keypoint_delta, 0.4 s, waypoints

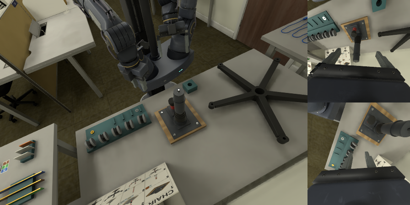R -138 433 406, 1 100 0, 84 -1 -54, 38. L 22 412 575, 1 85 -52, 100 0 3, 110. Base. Camera 1426, -15 80 58, 98 18 0

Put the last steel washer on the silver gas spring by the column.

R431604542515499514479500489 L500500500496500500505500500 B500500500
